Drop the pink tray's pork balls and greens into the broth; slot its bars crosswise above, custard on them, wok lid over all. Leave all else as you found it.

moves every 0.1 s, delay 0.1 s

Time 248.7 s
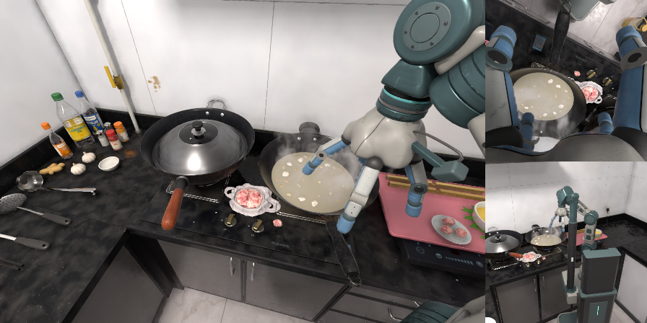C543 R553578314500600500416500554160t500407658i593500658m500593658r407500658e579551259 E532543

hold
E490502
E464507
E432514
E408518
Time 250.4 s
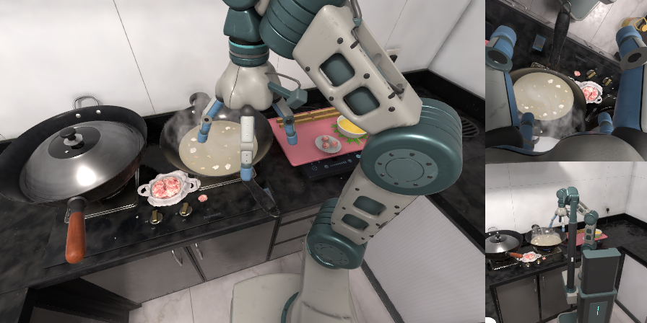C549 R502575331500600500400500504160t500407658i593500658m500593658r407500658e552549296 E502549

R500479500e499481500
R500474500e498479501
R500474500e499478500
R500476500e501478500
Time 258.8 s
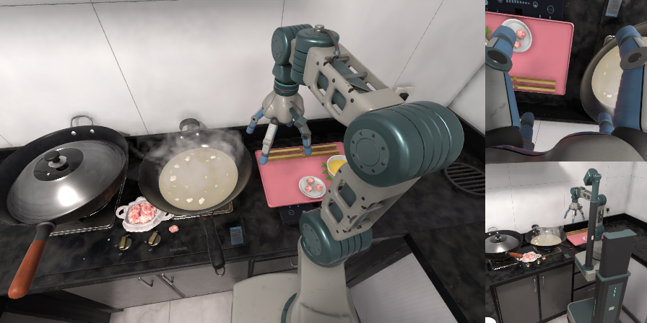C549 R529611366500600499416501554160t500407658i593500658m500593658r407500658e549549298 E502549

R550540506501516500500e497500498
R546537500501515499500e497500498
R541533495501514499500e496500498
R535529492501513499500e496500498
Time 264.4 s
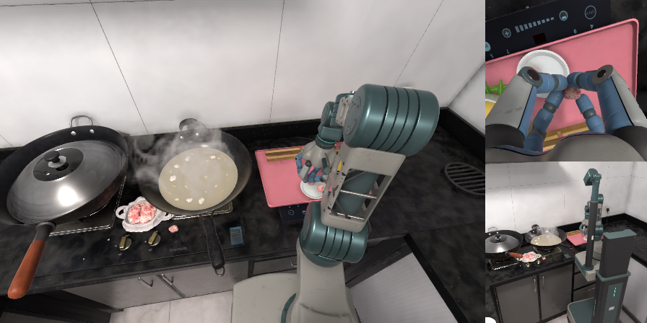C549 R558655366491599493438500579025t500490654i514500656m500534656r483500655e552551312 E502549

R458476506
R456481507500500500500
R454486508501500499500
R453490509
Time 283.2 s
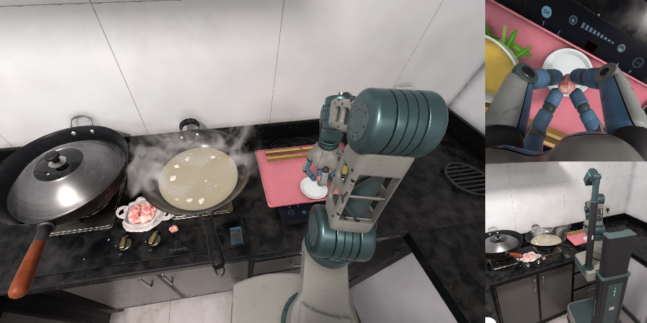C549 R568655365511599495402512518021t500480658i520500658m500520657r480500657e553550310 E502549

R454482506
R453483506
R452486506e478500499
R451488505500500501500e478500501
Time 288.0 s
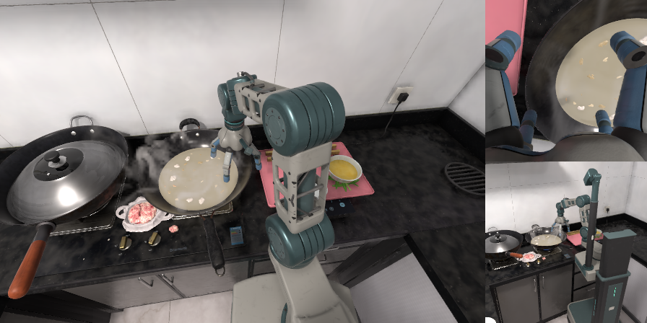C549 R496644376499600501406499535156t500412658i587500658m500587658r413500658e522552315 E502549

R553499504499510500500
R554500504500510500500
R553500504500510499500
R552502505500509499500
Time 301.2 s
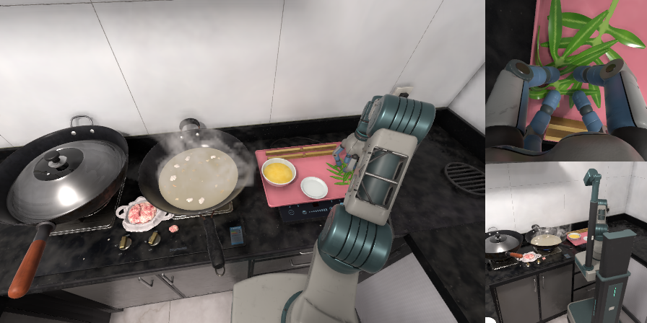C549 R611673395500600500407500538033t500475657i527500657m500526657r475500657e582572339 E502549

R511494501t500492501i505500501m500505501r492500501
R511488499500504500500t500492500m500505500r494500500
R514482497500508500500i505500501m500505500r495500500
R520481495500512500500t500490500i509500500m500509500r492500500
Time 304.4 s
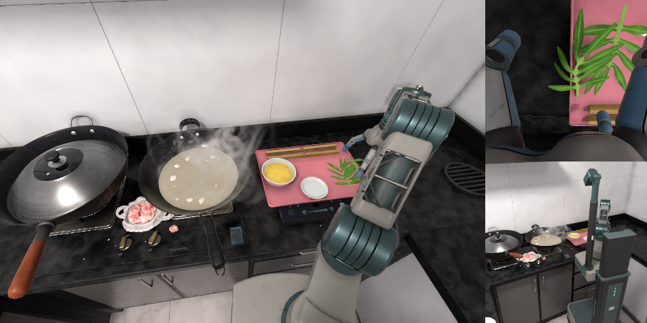C549 R626661393498600502421497562151t500415658i624500638m500585658r376500638e589572335 E502549

R507502501511506512500t500510499m500490499
R507502501512507514500t500511500m500489500
R507501501513508514500t500512500m500488500
R507501502513508514500t500512500m500488500
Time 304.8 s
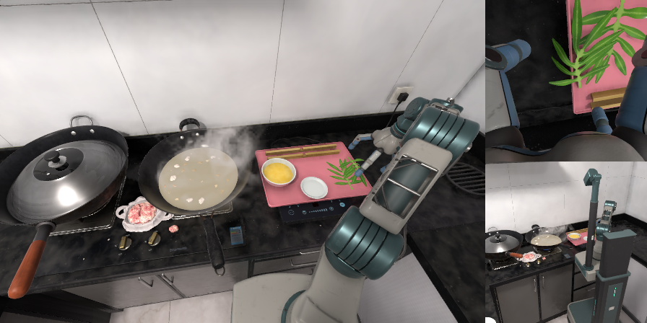C549 R628662394482597518430475566125t500429658i624500638m500573657r376500638e599575330 E502549

R506501501513507514500t500511500m500488500
R507501501513507514500t500512500m500488500
R506501501513507514500t500512500m500488500
R504504502510506512500t500512500m500488500
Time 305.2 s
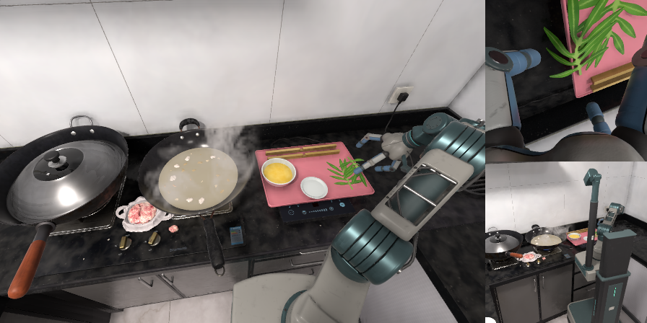C549 R630662396468587538444450567095t500444658i624500638m500558658r376500638e610579324 E502549

R502508503508504509500t500512500m500488500
R498513506505502505500t500512500m500488500
R495516508t500512500m500488500
R492517509t500512500m500488500
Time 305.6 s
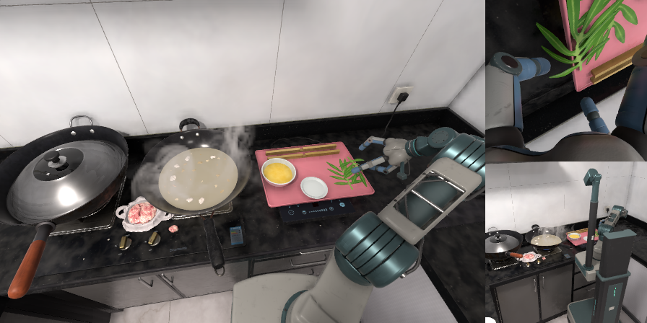C549 R630666398461579548454439564065t500460658i624500638m500544658r376500638e617586321 E502549

R492517509t500513500m500488500
R494513507t500506500m500488500
R496509505t500505500m500494500
R498505503m500494500
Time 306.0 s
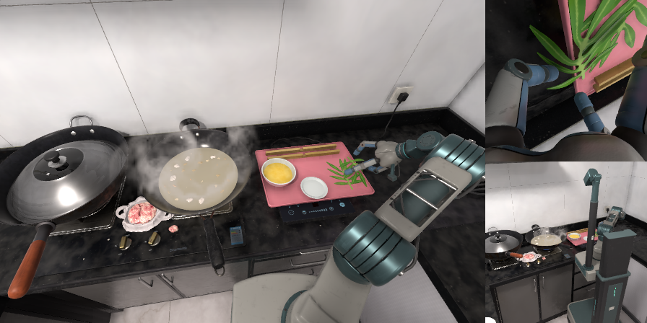C549 R627672401461579548454439564038t500472658i624500638m500530658r376500638e616589324 E502549

Rt500506498i499500501m500494497
Rt500501500i500500499m500497500
Rt500504500i500500499m500496500
Rt500503501i501500499
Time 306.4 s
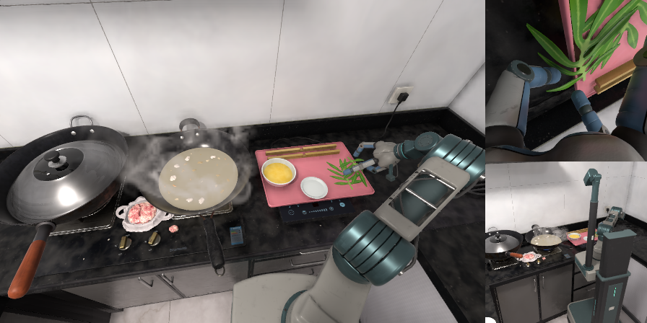C549 R627673402461579548453439564029t500476657i623500638m500525657r376500638e616590325 E502549

Rt500505500m500496500
Rt500505500m500496500
Rt500505500m500496500
Rt500505500m500496500
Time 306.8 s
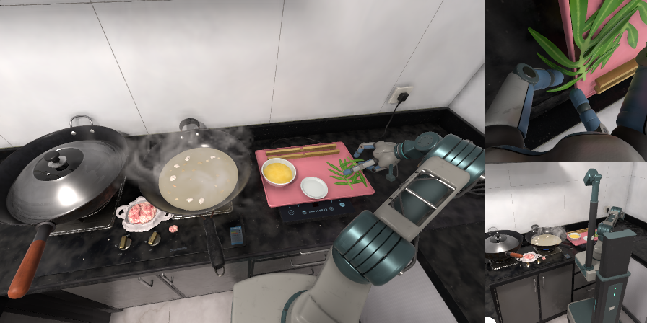C549 R627673402461579548454439564019t500482658i625500637m500520657r376500638e616590325 E502549

Rt500505500m500496500
Rt500505500m500496500
Rt500505500m500496500
Rt500506500m500496500
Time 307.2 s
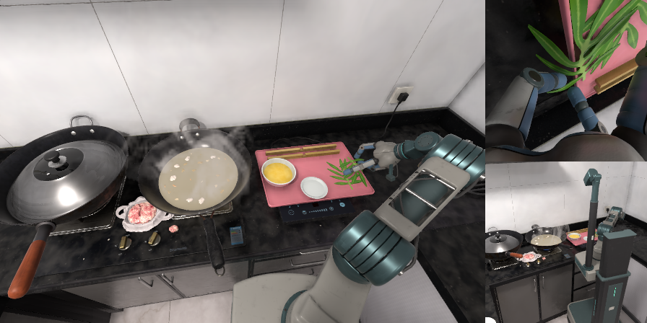C549 R627673402461579548454439564008t500488658i625500637m500516657r376500638e616590325 E502549

Rt500506500m500496501
Rt500506499m500496500
Rt500505500m500495500
R499496500m500493499
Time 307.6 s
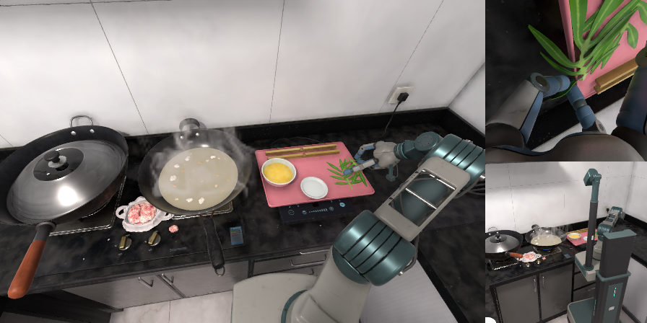C549 R627673402461579548454439564000t500494658i625500637m500513658r376500638e616590325 E502549

R498492499
R496486499499500500500t500508496i499500501m500490495
R494480499498500499500t500516491i494500505m500479488r503500503
R493473500494500495500t500523485i493500506m500469479r506500506
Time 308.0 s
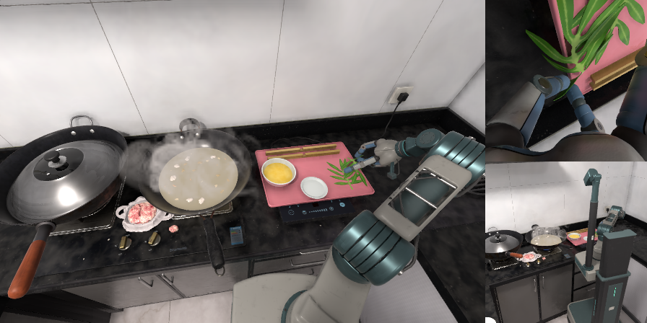C549 R626669401462579547454439564000t500494660i624500638m500512660r376500638e615587325 E502549

R492467499490500492500t500524483i493500506m500466476r507500506
R490464500487500491500i493500505r508500506
R491465500487500491500t500524484i493500505r507500505
R492471501489499492500i493500505r507500505
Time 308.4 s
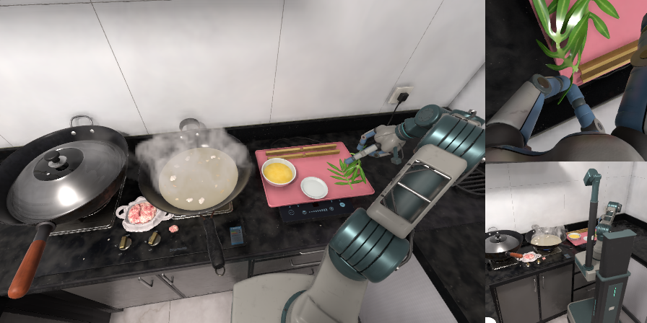C549 R623655401471589535448455572000t500495659i615500645m500511659r385500646e606577326 E502549

R494479500492500494500i493500505r507500505
R497489500495500497500i493500505r507500505
Ri493500504r507500504
Ri493500504r504500502
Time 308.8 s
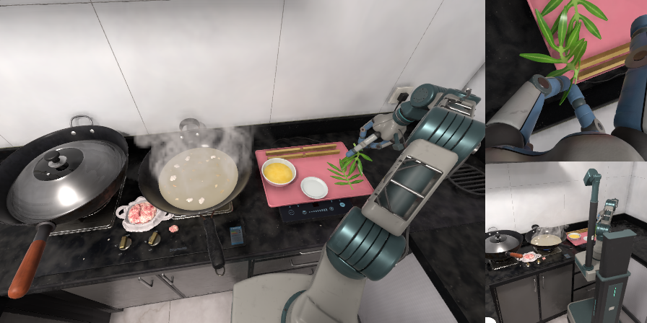C549 R621648401477594526445466576000t500495659i607500651m500512659r393500651e600573328 E502549

R500500500r503500501
Ri495500502r504500502
Rr505500502
Ri497500501r505500503
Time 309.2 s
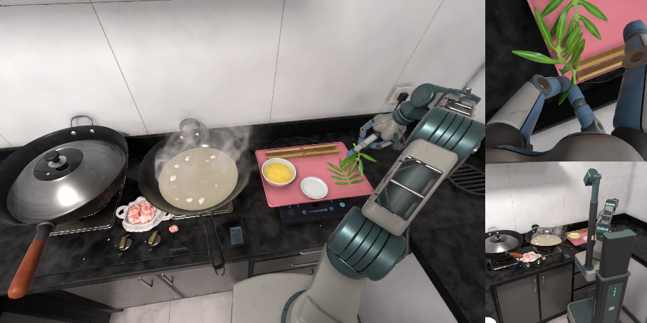C549 R621648401477594525445466576000t500496658i600500655m500512659r398500654e600574328 E502549

Ri498500501r504500502
hold
hold
hold
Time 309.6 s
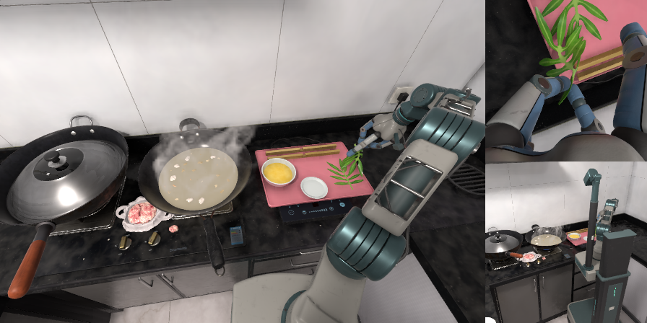C549 R621648401477594525445466576000t500496658i598500656m500512659r403500656e600574328 E502549

hold
hold
R493492499
R484484498
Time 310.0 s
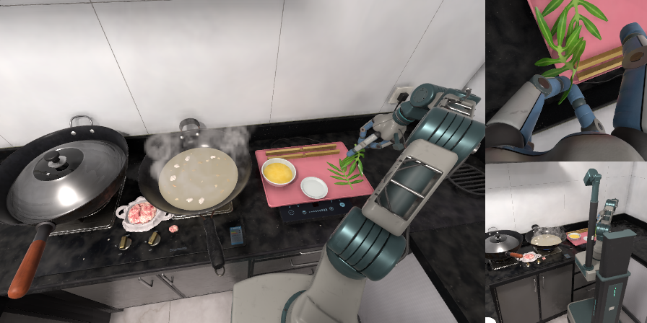C549 R620648401477594525445466576000t500496658i597500656m500512659r403500656e600574328 E502549

R469480497498500498500
R456480496496500497500
R446481495496500496500
R444483494495500496500
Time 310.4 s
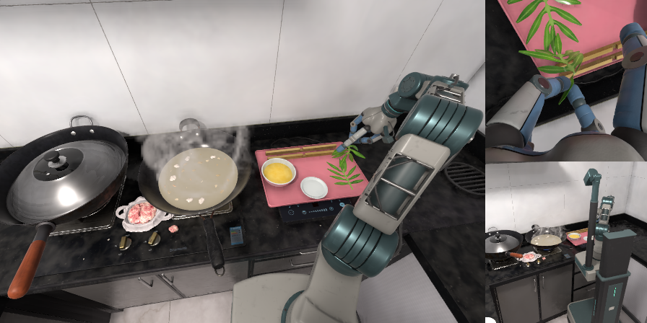C549 R606639399480595523444470577000t500496658i597500656m500512660r403500656e589565326 E502549

R444483492495500496500
R445483492495499496500
R445483491494499495500
R445484492494500495500
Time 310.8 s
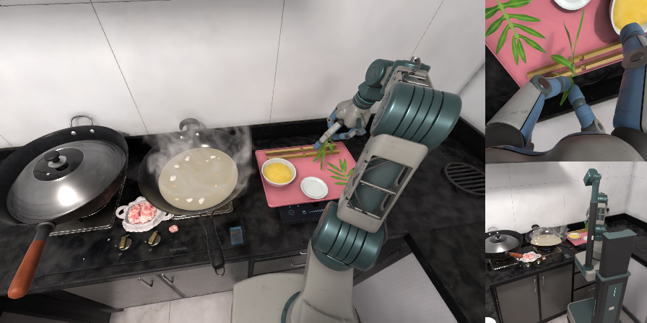C549 R582632396486598516442478579000t500496658i597500656m500513660r403500656e570556321 E502549

R445485493495500496500
R446485493495500496500
R446485494495499496500e466496497
R445486494495499496500
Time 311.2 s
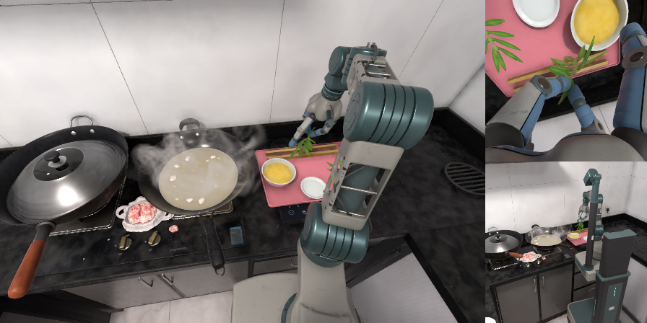C549 R558625393492599509441488580000t500496658i597500656m500513660r403500656e554552317 E502549

R445486493495500496500
R446487491496500497500
R445490490497500497500
R443493490497500497500
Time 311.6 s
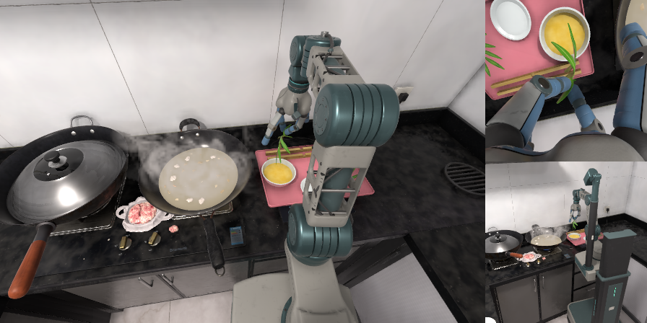C549 R535620389497600503441496580000t500496658i597500656m500513660r403500656e541551316 E502549

R444494490
R446495490498500499500
R446496489
R443499489
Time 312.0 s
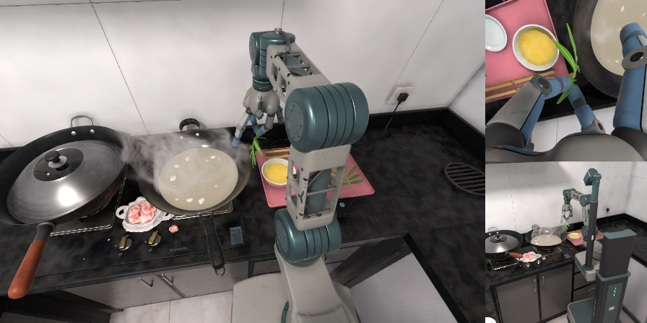C549 R511617385500600500441500581000t500496658i597500656m500513660r403500656e530551315 E502549

R442499489
R443499489
R445502490
R449505491
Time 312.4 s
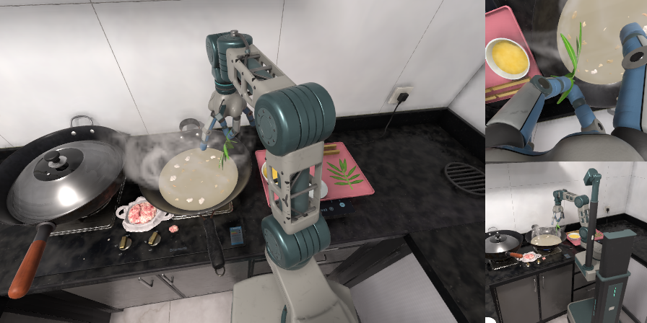C549 R486617380500600500441500581000t500496658i597500656m500513660r403500656e519552315 E502549

R456513493
R462522496
R470530499
R477536501
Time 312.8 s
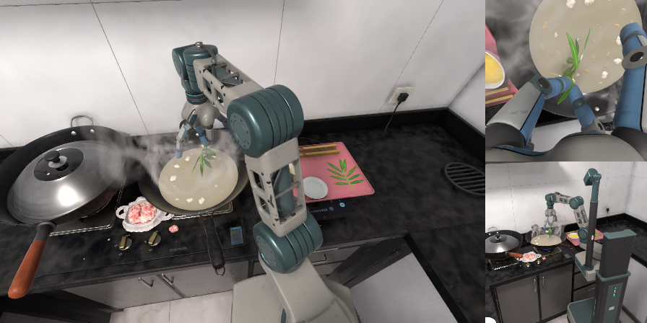C549 R468624378500600500441500581000t500496658i597500656m500513660r403500656e508555318 E502549

R484540503
R487542506
R490541511
R492539515
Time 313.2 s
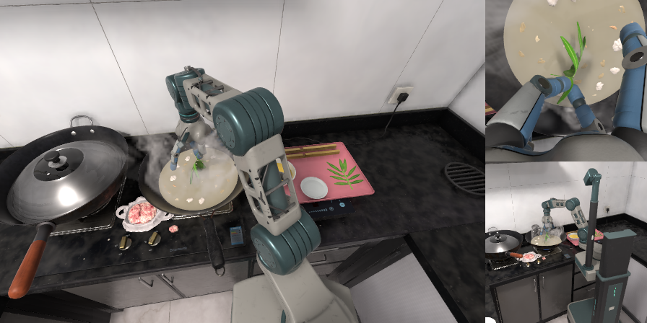C549 R460642380500600499441501580000t500496658i597500656m500513660r403500656e502559322 E502549

R495536520
R497532523
R499525521
R501518515
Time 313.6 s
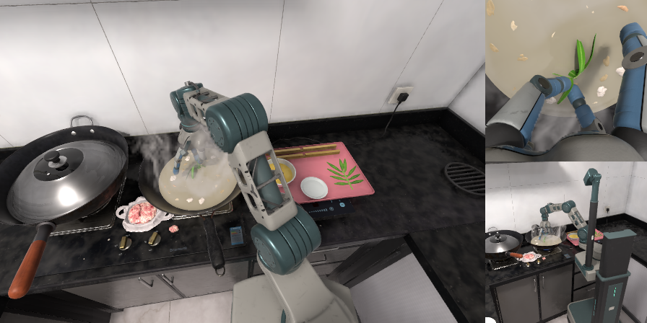C549 R458657388500600499441501580000t500496658i597500656m500513660r403500656e497567331 E502549

R501509508
hold
hold
hold
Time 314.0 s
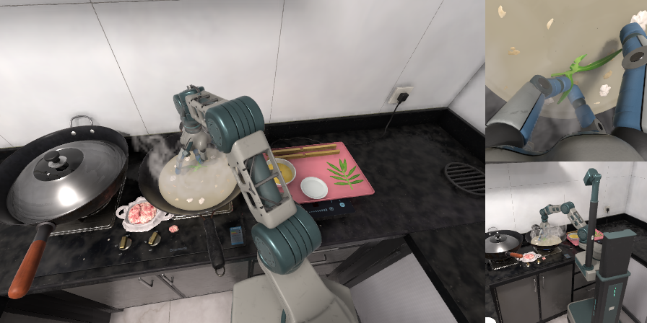C549 R458660391500600500441500580000t500496658i597500656m500513660r403500656e495571335 E502549

hold
hold
hold
R501500499
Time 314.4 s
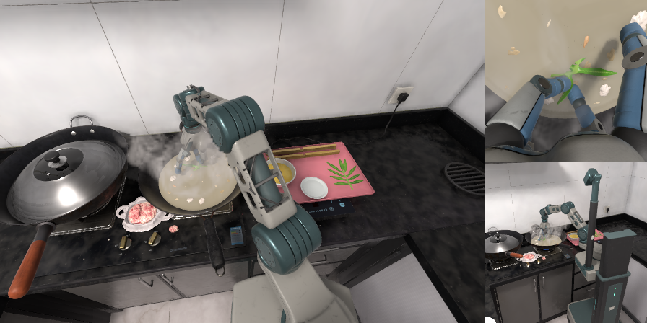C549 R458660391500600500441500580000t500496658i597500656m500513660r403500656e496570335 E502549

hold
hold
hold
hold
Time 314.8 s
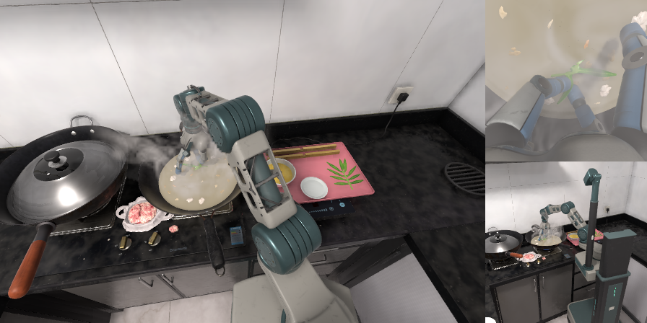C549 R458660391500600500441500580000t500496658i597500656m500513660r403500656e496570335 E502549

hold
hold
hold
hold
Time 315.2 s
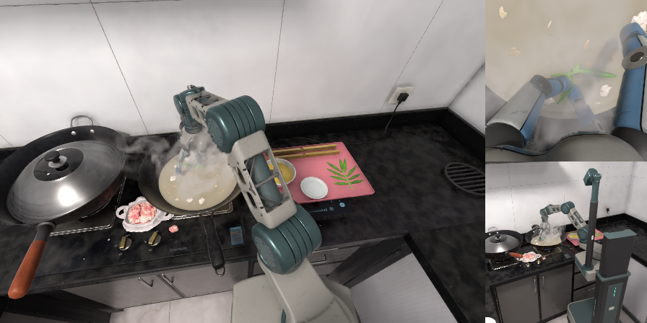C549 R458660391500600500441500580000t500496658i597500656m500513660r403500656e496570335 E502549

hold
hold
Rt500518488m500470480
Rt500507495i499500500m500480488
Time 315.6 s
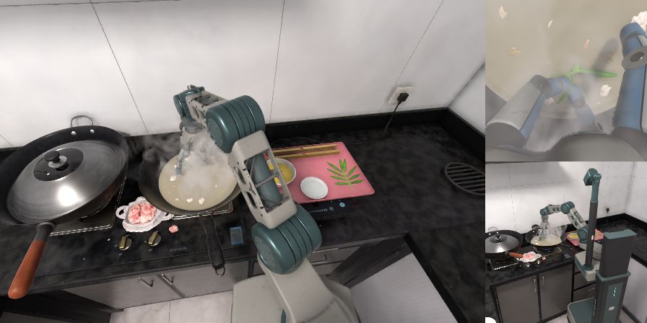C549 R458660391500600500441500580000t500496658i597500656m500513660r403500656e496570335 E502549

Rt500471508i498500501m500515504r502500501
Rt500438508i497500501m500554505r503500501
Rt500422500i497500501m500573501r503500501
Rt500444494i498500501m500558497
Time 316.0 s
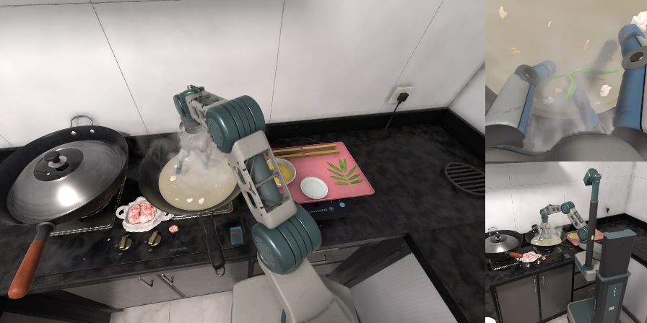C549 R458660391500600500441500580071t500452667i595500657m500542666r405500657e496570335 E502549

Rt500473493m500535493
Rt500487495m500519494
hold
hold
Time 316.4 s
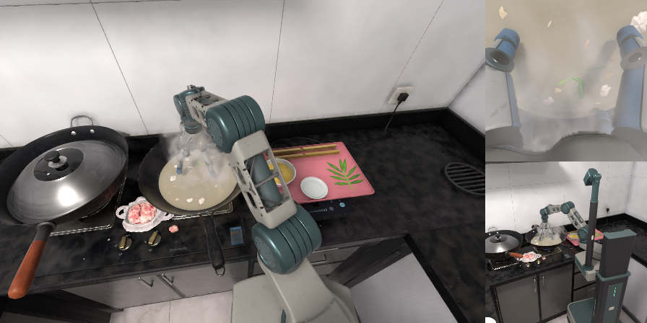C549 R458660391500600500441500580160t500409658i594500657m500590659r406500657e496570335 E502549

hold
hold
hold
R500488500t500511500i489500500m500489500r511500500
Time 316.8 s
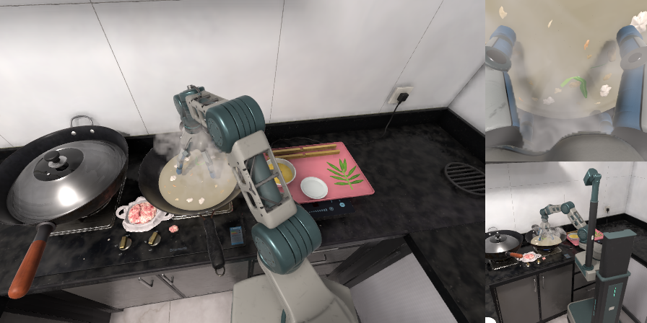C549 R458660391500600500441500580160t500407657i594500657m500593657r406500657e496570335 E502549

R502475501t500512500i488500500m500488500r512500500
R507467500500499500500t500511500i489500500m500489500r511500500
R514466499500498500500t500511500i489500500m500489500r511500500
R526475498500497500500t500512500i489500500m500489500r511500500
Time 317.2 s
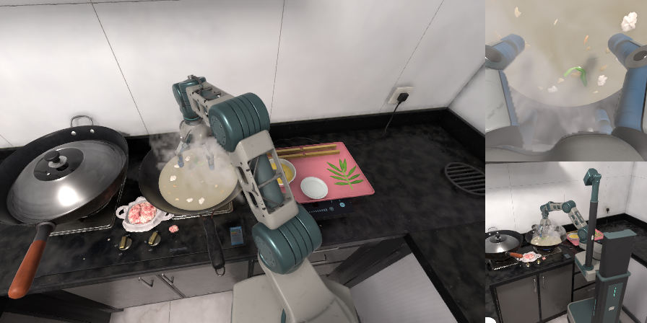C549 R460649391500600500440500580142t500420658i581500658m500581658r419500658e498567333 E502549

R537486496500496500500t500511500i489500500m500489500r511500500
R547495496499496500500t500511500i489500500m500489500r511500500
R552499496499495500500t500511500i489500500m500489500r511500500
R554500496500495499500t500511500i489500500m500489500r511500500
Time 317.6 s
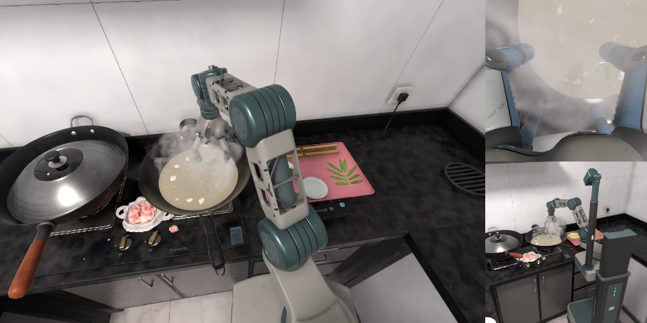C549 R477644390499600500435500576113t500435658i568500658m500567658r432500658e508560328 E502549

R553499496500495499500t500512500i489500500m500489500r511500500
R552499496499495500500t500512500i489500500m500489500r511500500
R552499497499495500500t500512500i489500500m500489500r512500500
R552499496500495499500t500512500i488500500m500488500r512500500
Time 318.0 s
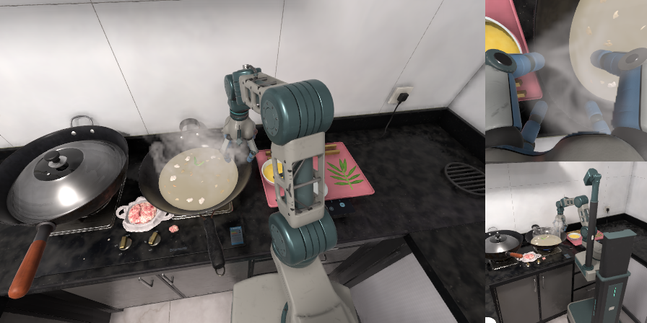C549 R500644388499600500429499571085t500450658i555500658m500554658r445500658e522555324 E502549

R552500494500495499500t500513500i488500500m500488500r512500500
R552500494499495499500t500513500i487500500m500487500r513500500
R552500495499495500500t500513499i487500499m500487499r513500499
R550500495500496500500t500506499i487500499m500486499r513500499
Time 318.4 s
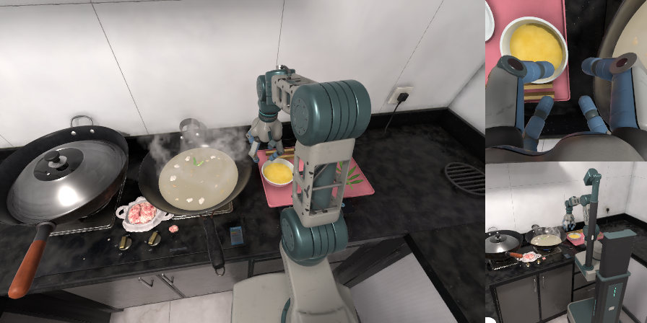C549 R522644385500600500424500565054t500467658i540500658m500539658r460500658e533553319 E502549

R550501496500497500500t500505500i488500500m500488500r512500500
R550504497500497499500t500505499i493500498m500494498r506500498
R549506499t500503500i497500500m500496500r503500500
R547506500500499500500t500505498i492500497m500491497r508500497
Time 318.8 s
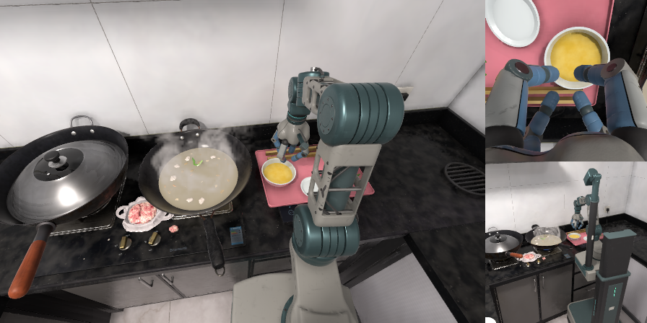C549 R544645383500600500421500561033t500475657i527500657m500527657r472500657e543552317 E502549

R547506501t500510496i482500493m500482493r518500493
R548508503t500501499i498500499m500498499r502500499
R549509503t500495502i506500503m500507503r494500503
R548509503500500499500t500493503
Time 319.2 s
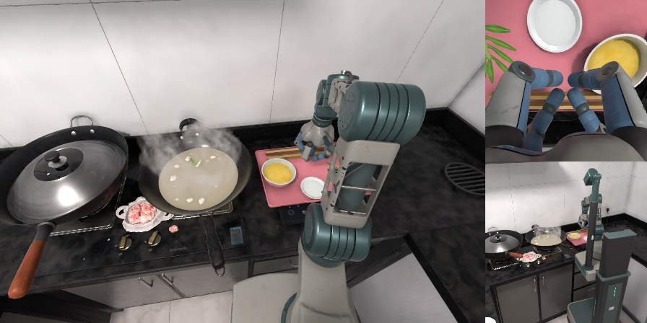C549 R565648384499600500420499560019t500480655i519500654m500518654r481500654e553553319 E502549

R547509503
R547509502
R548509502
R548508503
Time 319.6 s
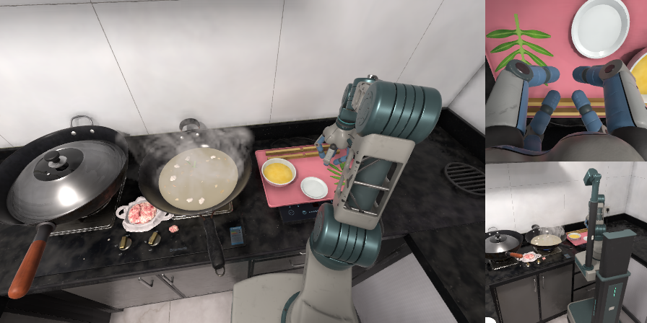C549 R585652385500600500420500560032t500474657i526500657m500525657r474500657e563555323 E502549

R545508504
R537507503
R527505501
R514502501
